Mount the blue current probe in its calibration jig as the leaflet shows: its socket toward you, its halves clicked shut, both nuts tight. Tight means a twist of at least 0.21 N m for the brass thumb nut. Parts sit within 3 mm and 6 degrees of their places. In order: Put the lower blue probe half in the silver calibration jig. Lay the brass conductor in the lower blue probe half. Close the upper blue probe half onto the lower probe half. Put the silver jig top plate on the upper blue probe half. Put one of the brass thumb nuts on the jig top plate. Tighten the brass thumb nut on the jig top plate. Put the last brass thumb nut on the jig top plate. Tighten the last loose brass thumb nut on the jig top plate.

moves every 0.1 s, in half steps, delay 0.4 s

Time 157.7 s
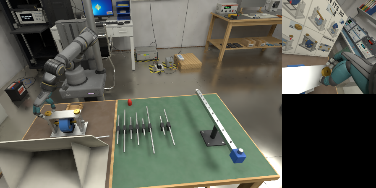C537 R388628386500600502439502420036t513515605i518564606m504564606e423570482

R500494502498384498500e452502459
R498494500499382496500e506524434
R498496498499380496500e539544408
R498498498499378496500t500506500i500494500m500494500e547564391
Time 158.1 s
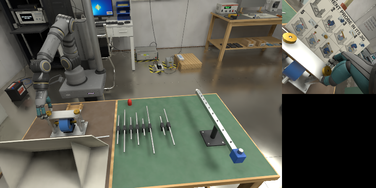C537 R388629386497600502518503402036t513515605i518565606m504563605e390552483

R498498498498378498500e542582382
R498500500500388498500t500506500i500493500m500494500e526586393
R498502500502408498500t500501500i500497500m500499500
Rt500508498i499493498m500497499
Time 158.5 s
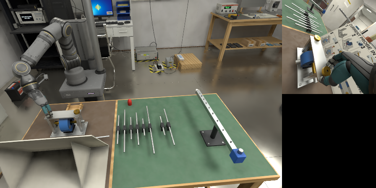C537 R388628386497600499580502440034t513516605i518563606m504562606e394558469

R500502502502506498500t501519494i499487496m500494498
R500500502500558498500t502522492i499485495m500493497
R502498500500596498500t501519494i499487496m500495498
R502498498500612500500t502520494i499486496m500494498
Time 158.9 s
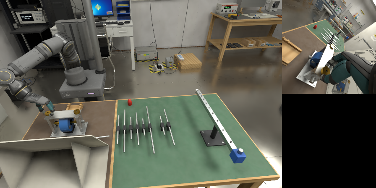C537 R388628386498600498600502494024t513521605i518557606m504557605e396570454

R502498498500618500500t502520493
R500500498500620500500t503519494i500487496
R500500498500620500500t503516495i500490497m500496499
R500500498500620500500t503513496i499492497m500497499
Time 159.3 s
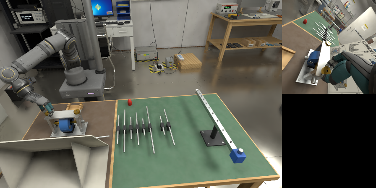C537 R388628386498600499590501456020t512523604i518556605m503556605e399566460

R500500498500620500500t503511497i499493498
R501500496500620500500t503510498i499493498m501498499
R499498496500620502500t502511497m501497499e614626503
R499498496500620502500t502513497i499491498
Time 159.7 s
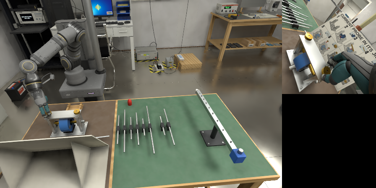C537 R388629386498600501527502404020t512523604i518556605m503556605e413563478

R499500496500620502500m500496499e557614472
R499502496500622502500t503514496i499490497e517566461
R498502498502622502500i500491498e491530449
R497502497502622502500t504512497i500492498e472514432
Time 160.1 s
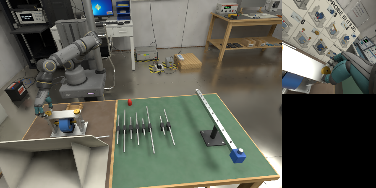C537 R388628386500600502463502407021t512522604i518556605m504556605e428575481

R497500497500622502500e459514417
R497500497500612502500t502506499i499495499m500498500e448510413
R497500497500592500500t500501500i500499500m500499500
Rt500499500i500501500m500501500
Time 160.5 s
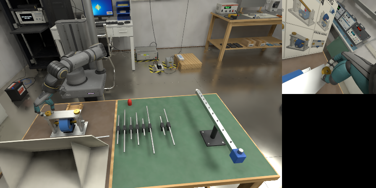C537 R388629386501600502409502458021t512523604i518556605m503556605e434590475

R498502500502494500500t500499500i500502500m500501500
R500502500502442500500t501498500i500503500m500502500
R500500500500406500500t500498500i500503500m500503500
R500498500500390500500t501495500i500506500m500506500
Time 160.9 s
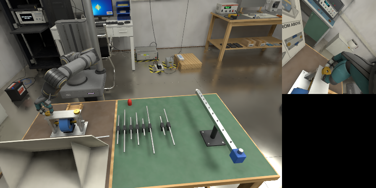C537 R388628386502600500403502524023t511521604i518556606m503557606e425592459

R498498502500382500500
R498500502500380502500m500503500
R498500502500380502500i499501500
R500502502500380502500
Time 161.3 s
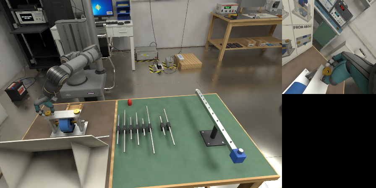C537 R388629386502600502403502477029t511519604i518560606m503561606e430586470

R498502502500380500500
R498504502500382498500
R498500502498384498500
R502496500498384498500m501499499
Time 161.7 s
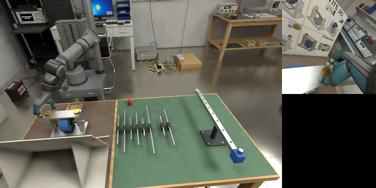C537 R388629386500600503438502422035t512516604i518564606m503564606e426573481

R508494502498384500500e442498465
R512494501498382498500i501499499e506522438
R516496502498380498500i501497499m504500500e537542414
R500498498498380498500t500504500i501496499m501496500e546564393
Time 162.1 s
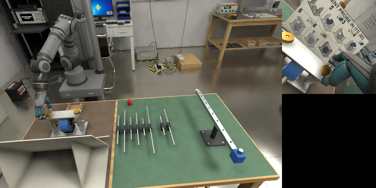C537 R386630386498600502506502400036t513516604i517564606m501564606e397553484

R497500497500380498500t500505500i500496500e540582386
R498500500502384498500i500496500m500496500e524588391
R498502502502404498500t500504500i500497500m500496500
R498504502502430498500t500499500i500496500m500496500
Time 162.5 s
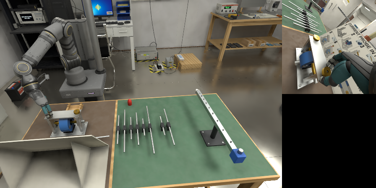C537 R388629386497600499578502437034t512516604i518562605m504562605e395558470

R498504502502460498500
Rt500506499m500499500
Rt502522494i499490497m500495498
Rt504534486i499481493m500491496
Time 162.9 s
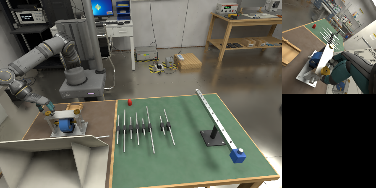C537 R388628386498600497600501494025t513520605i518558605m504557605e397570454

Rt504533485i499479491m500489495
R502498500500510500500t503529488i499480493m501489496
R502498500500534500500t502526490i499482494m501490497
R500498500500566500500t502523491i499485495m501492497e530472539
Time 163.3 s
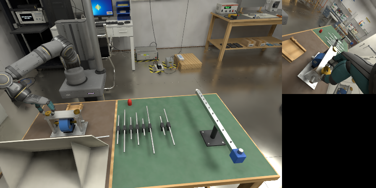C537 R388629386499600498600501501021t513523604i518556605m503556605e396572453

R500498498500594500500t502520493i499488496m500494498
R500500498500610500500t502515496i499492498m500496499
R500500498500616500500t501511497i499494498m500497499
R500500498500618500500t501509498i499496499m500498500
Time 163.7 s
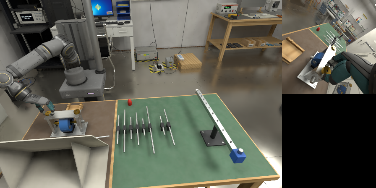C537 R388629386499600499598501483020t512523604i519555605m504555605e398569456

R500500498500620500500t501508498i499497499m500498499e575504576
R498500498500620500500t502510498i499496499
R498500498500620502500t502511498i499494499m500497499
R498500498500620502500t502514497i499492498m501495499e610594530
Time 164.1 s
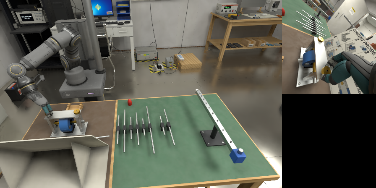C537 R388629386498600500570501429021t512522604i518555605m503555605e405564466

R499500496500620502500t502515496i499491498
R499500496500620502500t502514496
R499502496500620502500t502512497i499493498e547594482
R499502496500620502500t502511497i500495498m500496498e515554469
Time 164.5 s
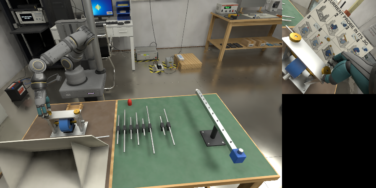C537 R388629386499600502493502400021t512522604i518556605m503556605e425572480

R499502496500620502500t503510498m500497499e492524455
R499500496502622502500t503509498e475514437
R497500497502622502500t504511497i499494498m500495498e461516418
R497500497502616500500t502508498i499496499m500496499e448512411
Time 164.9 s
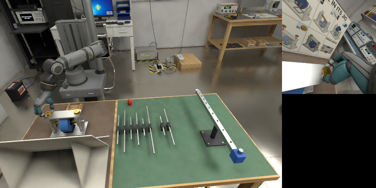C537 R388629386500600502434502425021t511522604i518556605m504556605e435587479

R497500497502596500500t500502500i500499500m500499500e444504422
R497500497502562500500t500499500i500501500m500501500
R497500497500504500500t500498500i500501500m500501500
R498500500500452500500t501498500i500502500m500502500
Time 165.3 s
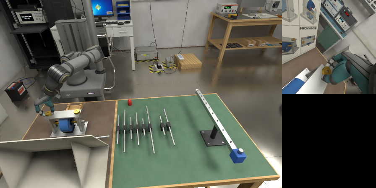C537 R388629386501600501400502491021t511523604i518556605m503556605e431591469

R500500502500410500500t501497500i500503500m500502500e536456580
R500498502500390500500t501494500i500505500m501505499
R500498502500382500500t501495500
R500498502500380502500t501497500m500503500
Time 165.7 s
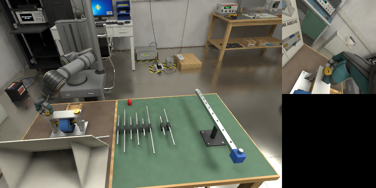C537 R388629386502600501402501519025t511521604i518557605m503558606e425591459

R499500504500380502500
R499502504500380502500
R497502503500382500500
R498504502500382500500
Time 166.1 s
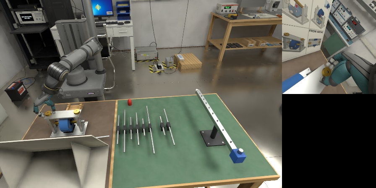C537 R388629386501600502411502454034t512516604i518562605m504563605e429581474

R496502501500384498500
R498498502500384498500i500501500
R500496500498384498500i500501501e434494465
R500496500498380498500e497518440
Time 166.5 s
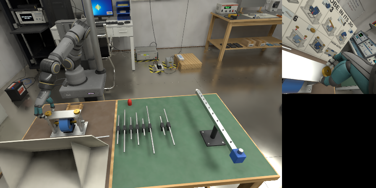C537 R388629386498600503476502403035t512515604i518563605m503563605e405556485

R500496498498380498500e534538413
R499496496498378498500t500504500i500497500m500497500e546560395
R497498495498380498500t500505500i500494500m500495500e544580385
R496500499501384496500t500505500i500494500m500495500e529590386
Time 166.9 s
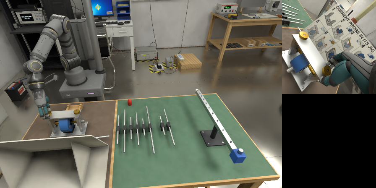C537 R388629386497600501547503412036t512515604i518564605m503563605e389553479

R498502502503402497500t500505500i500494500m500495500
R498504502502432498500t500504500m500496500
R498504502502488498500t501510498i500492498m500497499
R500502500502544500500t502522492i499485494m500494497
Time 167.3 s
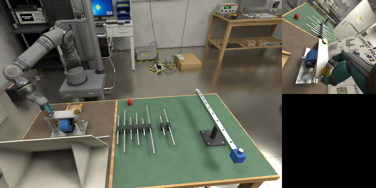C537 R388628386497600498591502459029t512519604i518560606m503560605e395561466

R502500500502588500500t503526490i499481493m501492496
R502500500500608500500t503521492i499485495m501494498
R502500498500616498500t503522492i499484495m501494498
R500500498500620498500t503521493i499485496
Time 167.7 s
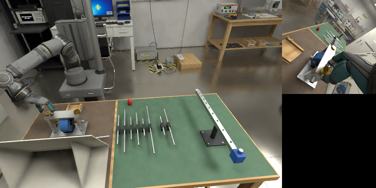C537 R388629386499600498599501484021t512523604i518557605m503556605e397569456

R500500498500620500500t503519494i499487496
R500500498500620500500t503517495i499488497m500496499
R501500496500620502500t503515496i499490497
R501500496500620502500t503513496i499491497m500497499e620592531
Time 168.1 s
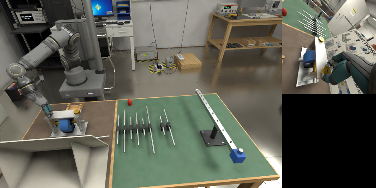C537 R388629386498600500572501431020t512523604i518555605m504555604e403563467

R501500496500620502500t503512497
R501500496500620500500t503511498i499493498m500498500
R501500496500620500500i499492498
R501502496500622502500t503513496m500497499e531582464
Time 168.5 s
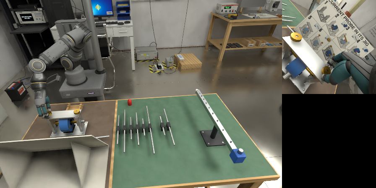C537 R388629386499600502505502400020t512522604i518556605m504555605e416564479

R499502496502622502500t503513497e498536454
R498502498502622502500t504511497e477512439
R497502497500620502500e462510422
R497502497500616502500t503508498i500494498m500498499e450512411
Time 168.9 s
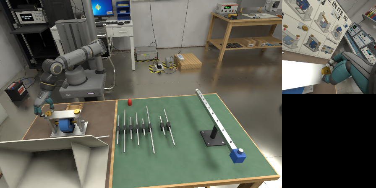C537 R388629386501600502435502424021t512522604i518556605m503556605e434586479

R497500497502598502500t500502500i500498500m500499500e446508420
R498500498502574500500t499500500i500501500m500501500e448500437
R498500500502544500500t500499500i500502500m500501500
Rt501498500i500502500m500502500
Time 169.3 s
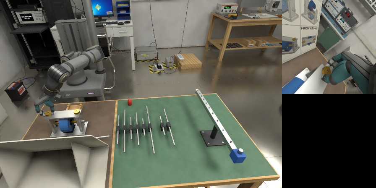C537 R388629386502600501401502489021t512522604i518556605m503556605e432591469

Rt501498500i500502500m500502500
R498500500t501495500i500505500m500505500
hold
Rt501496500
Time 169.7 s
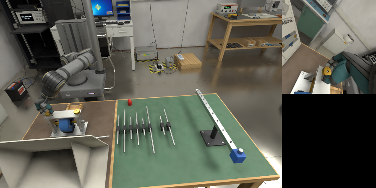C537 R388629386501600501405501531025t511521604i518558605m503558605e423591458

Rt501498500
R498498500500482500500m501501500
R498498500498454500500
R498498500498422500500
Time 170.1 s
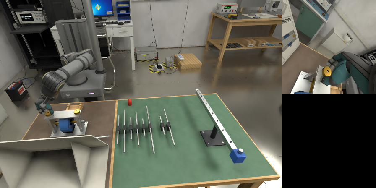C537 R388629386501600501405501532033t512516604i518563605m503562605e423591457

R500498502500398500500
R500498502500386500500
R500498502500380500500
R500500502500380502500
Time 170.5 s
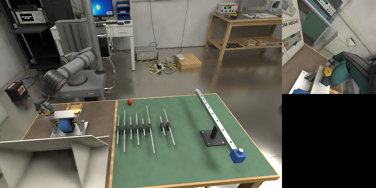C537 R388629386501600501401501515035t512515604i518563605m504563605e425590460

R500500502500380502500
R500502502500380500500
R498502502500382498500
R498502502500384498500
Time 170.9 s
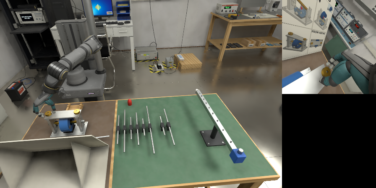C537 R388629386501600502421502439036t512515604i518563605m504563605e427575479

R498498500498388498500
R498496500498388500500
R498494500498388500500e457502462
R500496502498386498500e508522436
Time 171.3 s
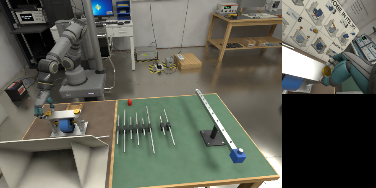C537 R388629386499600503474503403035t512515604i518563605m504563605e410559484

R500498500499382496500e538542412
R498498498499380496500t500505500i500495500m500496500e546562393
R498500498501380496500m500495500e542582384
R498500500500386498500t500505500i500495500e528588392
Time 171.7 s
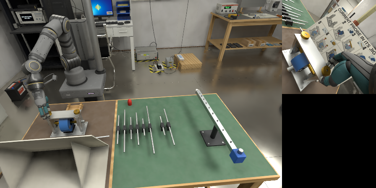C537 R388629386496600501551503414036t512515604i518564605m504563605e389553478

R500502502502406498500t500504500i500495500m500495500
R498502502502444498500t500504500
R500502502502502498500t501506499i499495499m500498500
R500502502502554498500t502520494i499487496m500495498
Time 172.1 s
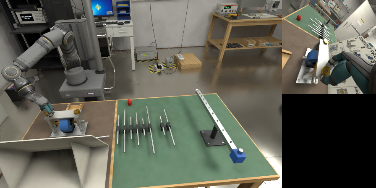C537 R388629386498600498593502463028t513519604i518560605m504560605e395561465

R502500500500592500500t503528488i499481492m500492496
R500500500500610500500t503525490i499484494m500493497
R502498498500618500500t503524491i499484494m500492497
R500498498500620498500t503523492i499485495m500493498
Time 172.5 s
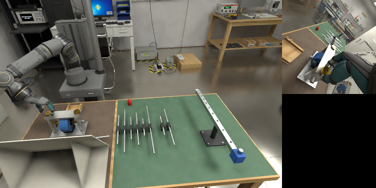C537 R388629386498600498598501481022t513522604i518556605m504556605e398569457

R500500498500620500500t503521493i499486496
R500500498500620500500t503519494i499488497m501494499
R501500496500620500500t503516495i499489497m501495499
R499498496500620500500t503514496i499490497
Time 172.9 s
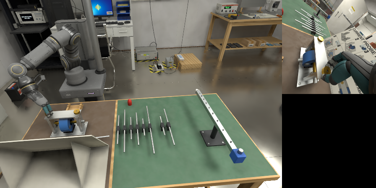C537 R388629386498600500562501421020t512523604i518555605m503555604e406562471

R499498496500620502500t502512497i499491498m500496499e613624507
R499498496500620502500t502510498i499492498
R499500496500620502500i499493498m500497499e559616472
R499502496500620502500t502509498i500494499m500498499e521568462
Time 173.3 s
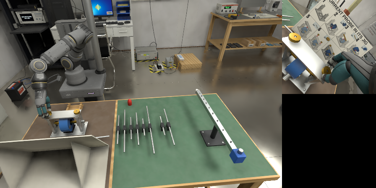C537 R388629386499600502501502400020t512523604i518556605m504556605e417565480

R497502497500620502500t502508498i500495499e491526449
R497500497500620502500e473512435
R497500497500620500500e459512417
R497500497502614500500t502505499i499497499m500499499e448514411
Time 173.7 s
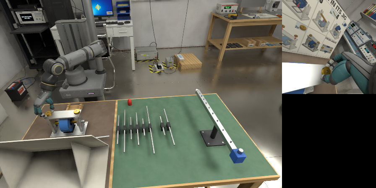C537 R388629386501600502432502427021t512522604i518556605m503556605e434587479

R496500499502594500500t501501500i500499500m500499500e445506422
R496500501502556500500t501499500i500501500m500499500e457486454
R500498502500498500500t500498500i500502500m500501500
R502498500500446498500t500498500i500503500m500502500
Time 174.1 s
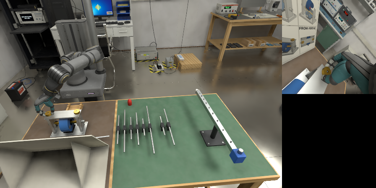C537 R388629386501600501400501493022t510522604i518556606m503557605e431591469

R502498500500408498500t500498500i500503500m500503500e529448580
R500498500500390500500t501495500i500506500m500506500
R500498502500382500500m500504500e502426593
R500500502500382502500
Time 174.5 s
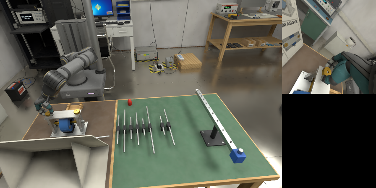C537 R388629386501600501402501518025t511520604i518557605m503558605e424590460

R500500502500382502500t501499500
R500500502498382500500
R500502502500382500500
R498504502500384498500t501505500i499495500m500495500
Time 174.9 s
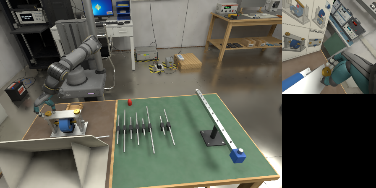C537 R388629386501600502412502452035t512516604i518563606m503563606e428579475

R498500502500388498500i499494500m500494500
R498496502498394498500t500505500i500494500
R498494502498410500500t500504500i500499499m500496500
R498494500498430500500t500499500i500496499m501500500e483502476
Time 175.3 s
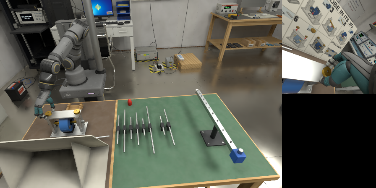C537 R388629386499600503468502405035t512515604i518563606m503563605e412560485

R500496500498458498500t500509498i500491498m501497499
Rt500509498i500492499
Rt501511498i500492499m500496499
Rt501512497m500495498
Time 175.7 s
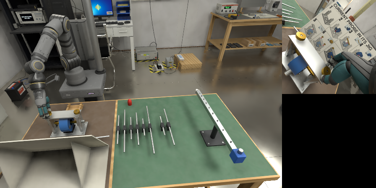C537 R388629386497600501530502404026t513520605i518560605m503557605e388552483

Rt501513497i500492498
Rt501515496i499491497m500494498
hold
R498500498500518500500e511500506
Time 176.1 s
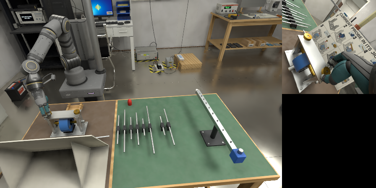C537 R388629386498600500542501409021t513522604i518555605m504556605e388552481

R496502499502546500500t501514496i500492498m500495499
R496504499502580500500t500513497i500493498e556506525
R497504497502604500500t501512497
R497502495500618502500t503512497
R499498496498626502500t505512497i499492498
R499498496497616503500
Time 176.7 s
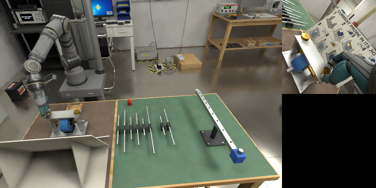C537 R388629386498600501531501405021t512522604i518555605m503555605e390552482

R503500497498596502500
R501500496500562502500t505506499i499496499m500498499
Rt499500500i500501500m500499500
R496500501502506500500i500502500m500499500
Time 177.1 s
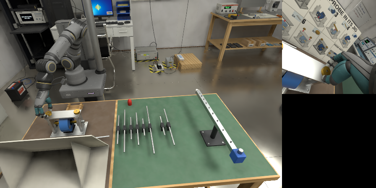C537 R387629386500600502454502411020t508522604i519555605m503554605e421567483

R496502501500494500500t500499500i500503500m500500499
R498502502t500499500i500503500m500501499
R498502500500496500500t500498499i500503500m500502499
Rt502495500i500505500m500508500
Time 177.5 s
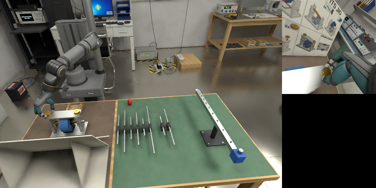C537 R388629386500600501427501432022t508520604i518555605m503556606e429576480

Rt503496500m500506500
Rt504497500i499504500
Rt503499500i499502500
Rt502507500i499494500m500494500
